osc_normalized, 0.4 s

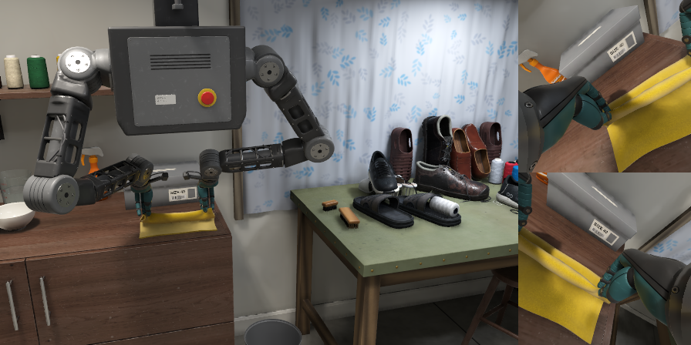R 280 -90 119, 0 0 -100, 100 -2 0, 0, tips 14 39 124, 21 52 126, 4 51 126, -13 47 121. L 285 110 120, -1 0 -100, -100 2 1, 0, tips 19 -44 122, 21 -58 126, 5 -51 123, -12 -50 122. Base. Camera -1293 112 749, 92 -24 -30, -25 -97 -1

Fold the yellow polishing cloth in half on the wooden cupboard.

[-0.153, 0.025, -0.109, 0.001, 0.003, -0.048, 1.00, 0.000, 0.000, 0.000, 0.000, 0.000, 0.000, 0.000, 0.000, 0.000, 0.000, 0.000, 0.000, -0.108, 0.025, -0.109, 0.000, -0.002, -0.042, 1.00, 0.000, 0.000, 0.000, 0.000, 0.000, 0.000, 0.000, 0.000, 0.000, 0.000, 0.000, 0.000, 0.000, 0.000, 0.000]
